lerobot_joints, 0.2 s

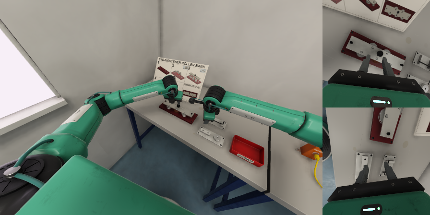R joints 86 24 -90 101 -113 89 -19, 615 -57 106, 31 -7 -95, 95 12 30, 47. L joints 68 35 -67 98 -125 82 57, 692 148 100, 43 -11 -90, -2 -99 11, 36. Torso joints 641. Base. Camera 133 31 577, 68 27 -68, 37 -93 0
{"right_j1.pos": 85.7, "right_j2.pos": 24.4, "right_j3.pos": -90.0, "right_j4.pos": 101.2, "right_j5.pos": -112.9, "right_j6.pos": 89.1, "right_j7.pos": -19.4, "right_grip.pos": 43, "left_j1.pos": 67.8, "left_j2.pos": 35.3, "left_j3.pos": -67.3, "left_j4.pos": 98.0, "left_j5.pos": -125.0, "left_j6.pos": 81.8, "left_j7.pos": 57.0, "left_grip.pos": 33, "t1.pos": 641.1, "forward.pos": 0.0, "left.pos": 0.0, "turn_left.pos": 0.0}

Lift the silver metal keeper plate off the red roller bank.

{"right_j1.pos": 84.8, "right_j2.pos": 25.6, "right_j3.pos": -89.1, "right_j4.pos": 103.2, "right_j5.pos": -114.8, "right_j6.pos": 90.2, "right_j7.pos": -8.2, "right_grip.pos": 43, "left_j1.pos": 68.1, "left_j2.pos": 35.2, "left_j3.pos": -70.0, "left_j4.pos": 98.4, "left_j5.pos": -127.0, "left_j6.pos": 77.8, "left_j7.pos": 46.1, "left_grip.pos": 33, "t1.pos": 641.1, "forward.pos": 0.0, "left.pos": 0.1, "turn_left.pos": 0.0}
